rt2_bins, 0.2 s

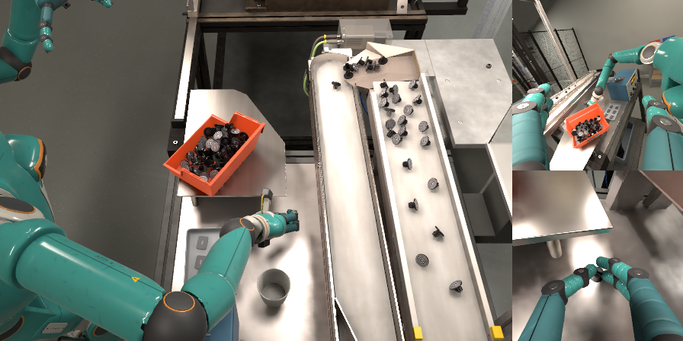R 528 -413 20, 72 9 -69, 42 -85 32, 1, tips 0 -10 146, 12 6 147, -12 12 147. L 386 55 416, -16 -98 -7, -92 18 -36, 126, tips 0 75 145, 12 -74 147, -12 -74 147. Camera 100 -783 1016, 39 43 -82, 72 -70 -2

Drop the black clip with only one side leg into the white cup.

0 128 128 129 128 128 127 255 128 129 127 128 128 126 128 125 127 128 128 128 128 128 128 0 128 128 128 128 128 128 128 128 128
